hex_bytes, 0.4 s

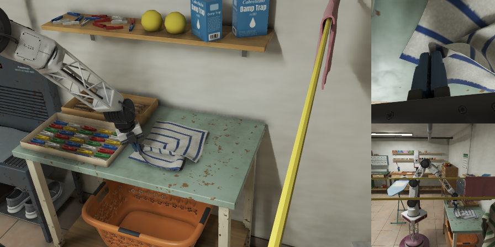R -241 923 1274, 23 97 7, 93 -24 29, 2. Camera 1830, -2 54 84, 100 4 0

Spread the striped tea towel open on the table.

86C7448CD7AD83E770FFF
